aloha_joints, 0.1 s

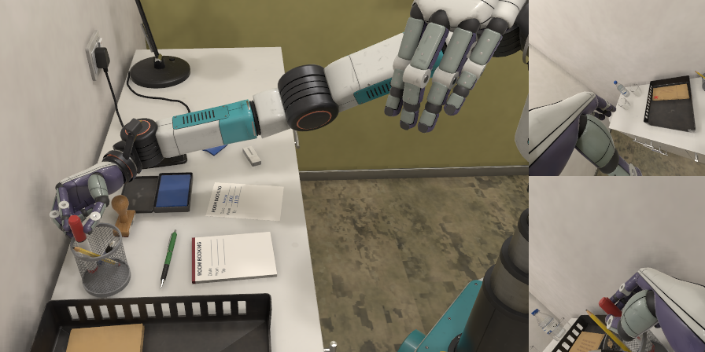R joints 52 42 0 26 117 -52 -15, 697 -539 131, 61 77 -19, 79 -61 6, 14, tips 14 31 122, 23 60 122, 6 59 123, -8 29 64, -17 31 56. L joints 115 3 -59 83 65 -115 69, 513 -89 482, 0 0 -100, -100 0 0, 93, tips 15 10 122, 21 -103 119, 4 -105 123, -13 -106 119, -28 -102 98. Torso joints 309. Camera 933 90 724, -57 -53 -63, -68 73 0
[2.007, 0.053, -1.033, 1.446, 1.140, -2.012, 1.203, 1.00, 0.015, 0.010, 0.122, 0.021, -0.103, 0.119, 0.004, -0.105, 0.123, -0.013, -0.106, 0.119, -0.028, -0.102, 0.098, 0.916, 0.739, -0.009, 0.462, 2.045, -0.901, -0.264, 0.15, 0.014, 0.031, 0.122, 0.023, 0.060, 0.122, 0.006, 0.059, 0.123, -0.008, 0.029, 0.064, -0.017, 0.031, 0.056, 0.309]

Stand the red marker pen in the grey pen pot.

[2.007, 0.053, -1.033, 1.446, 1.140, -2.012, 1.204, 1.00, 0.015, 0.010, 0.122, 0.021, -0.103, 0.119, 0.004, -0.105, 0.123, -0.013, -0.106, 0.119, -0.028, -0.102, 0.098, 0.924, 0.734, -0.003, 0.433, 2.048, -0.912, -0.288, 0.00, 0.014, 0.040, 0.120, 0.023, 0.058, 0.122, 0.005, 0.053, 0.121, -0.008, 0.029, 0.062, -0.016, 0.031, 0.058, 0.309]
